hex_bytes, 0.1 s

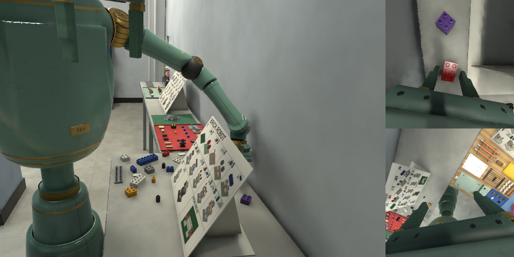R -129 39 429, 0 100 0, -56 0 -83, 110. L 193 535 933, -2 96 -26, -100 -1 5, 48. Base. Camera 567, 2 34 94, 100 -6 0

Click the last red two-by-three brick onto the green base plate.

8008008008008008000008027F981B800800800914800800800
